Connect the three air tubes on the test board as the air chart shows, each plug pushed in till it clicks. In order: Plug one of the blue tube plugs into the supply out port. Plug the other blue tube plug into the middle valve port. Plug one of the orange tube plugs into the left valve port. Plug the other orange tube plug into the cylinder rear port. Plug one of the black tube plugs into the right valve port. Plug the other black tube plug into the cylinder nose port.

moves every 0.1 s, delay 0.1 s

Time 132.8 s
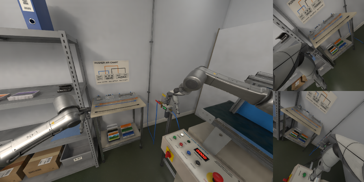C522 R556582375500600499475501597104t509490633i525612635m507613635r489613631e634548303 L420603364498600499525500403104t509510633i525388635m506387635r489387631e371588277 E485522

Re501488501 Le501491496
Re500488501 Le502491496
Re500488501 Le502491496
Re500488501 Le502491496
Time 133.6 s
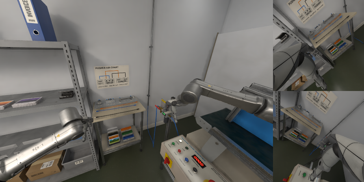C522 R556598375500600499475501597104t509490633i525612635m507613635r489613631e635553302 L420620364498600499525500403104t509510633i525388635m506387635r489387631e371597272 E485522

R499498498e499492502 Le502493497
Re499495502 Le502495498
Re499497502 L500498499e502496499
Re499497502 Le502496499
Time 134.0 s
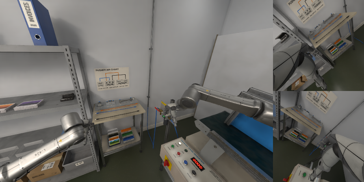C522 R556605375500600499475502597104t509490633i525612635m507613635r489613631e636555302 L420626364498600499525500403104t509510633i525388635m506387635r489387631e372600271 E485522

R500498499
Re499499502 Le501498500
hold
hold
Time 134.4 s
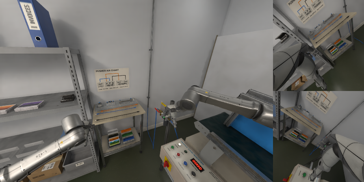C522 R556607375500600499475501597104t509490633i525612635m507613635r489613631e636556302 L420629364498600499525500403104t509510633i525388635m506387635r489387631e372602270 E485522

L499499498
hold
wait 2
L499499499501500501500
L498501501502501504500e508510501
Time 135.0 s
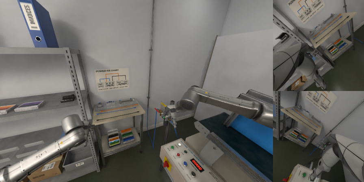C522 R556607375500600499475501597104t509490633i525612635m507613635r489613631e636556302 L420629364497600500526500403104t509510633i525388635m506387635r489387631e372602270 E485522

L498505502503503509500e517523501
L496508502504503513500e525534500
L493510499503502517500e533543498
L490512494502500520500e540549495
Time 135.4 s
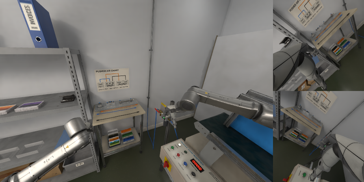C522 R556608375500600499475501597104t509490633i525612635m507613635r489613631e636557302 L418632365483599504522508403104t509510633i525388635m506387635r489387631e378610270 E485522

L487515486499497522500e547551491
L484518476496494523500e551550487
L484519468492492522500e552545484
L486519462489491519500e551538483
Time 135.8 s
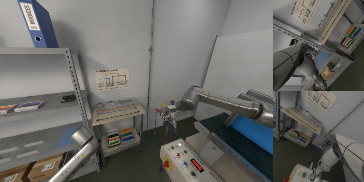C522 R556608375500600499475501597104t509490633i525612635m507613635r489613631e635556302 L412638358455589500523511403104t509510633i525388635m506387635r489387631e396631265 E485522

L489516461488491515500e546529484
L492513465488491512500e537521487
L495509475491493509500e526513493
L498505486495497505500
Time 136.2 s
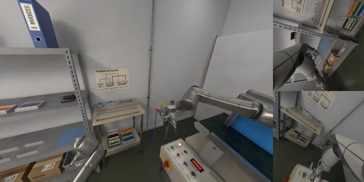C522 R556608375500600499475501597104t509490633i525612635m507613635r489613631e635557302 L407645344440578480534502406104t509510633i525388635m506387635r489387631e414644258 E485522

hold
L499499498
hold
hold
hold
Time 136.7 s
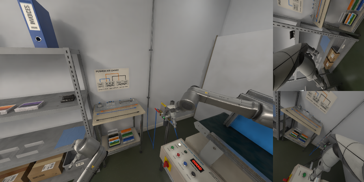C522 R556607375500600499475501597104t509490633i525612635m507613635r489613631e635557302 L407645342438575477535500406104t509510633i525388635m506387635r489387631e417646257 E485522

hold
L499498498
hold
L499499498
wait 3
R498499498500500501500
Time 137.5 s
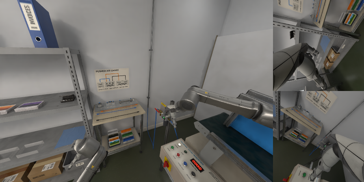C522 R556607375500600499475501597104t509490633i525612635m507613635r489613631e635557302 L407645341438575477535500406104t509510633i525388635m506387635r489387631e417646257 E485522

R493500498500501503500
R487501497499501507500
R480502496498502512500e498505503
R474502496497504517500
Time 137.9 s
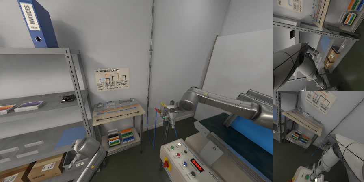C522 R552608375493600497476501597104t509490633i525612635m507613635r489613631e635558302 L407645341438575477535500406104t509510633i525388635m506387635r489387631e417646257 E485522

R468501495496505521500e498508503
R463500494494506525500e497509504
R460496494492507529500e497510505
R458492494490509533500e497514504
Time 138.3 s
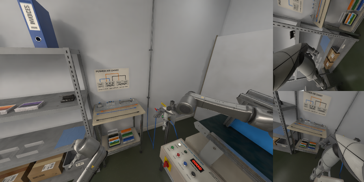C522 R537608373462592492483502599104t509490633i525612635m506613635r489613631e634560303 L407645341438575477535500406104t509510633i525388635m506387635r489387631e417646257 E485522

R457488495487512537500e497516504
R459482497484514541500e497514504
R464479501481515544500e496518504
R471474506478517546500e496519504
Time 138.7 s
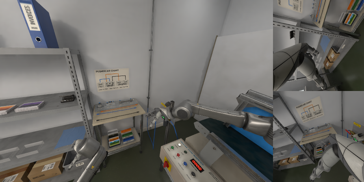C522 R518601372418556487496517598104t509490633i525612635m506613635r489613631e633565305 L407645341438575477535500406104t509510633i525388635m506387635r489387631e417645257 E485522

R481472512476519549500e495518504
R491473518474521551500
R503476525472522552500e493523504
R510482526471522554500e490528506
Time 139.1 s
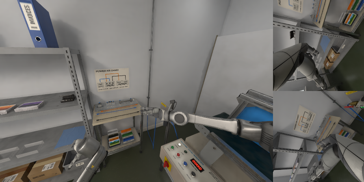C522 R511587379401488506498551586104t509490633i525612635m506613635r489613631e632571306 L407645341438575477535500406104t509510633i525388635m506387635r489387631e417646257 E485522

R513488525473521556500e486532508
R513496521474520557500e480537512
R511503515476518557500e474542513
R510514510476518557500e469546514
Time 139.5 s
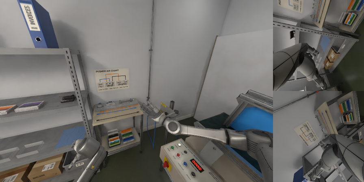C522 R518581391444431546469569565104t509490633i525612635m506613635r489613631e626583309 L407645341438575477535500406104t509510633i525388635m506387635r489387631e417646257 E485522

R511525507474518559500e465544514
R511538506470518561500e463537515
R508546506468517561500e464526516
R502550505468515557500e467515516
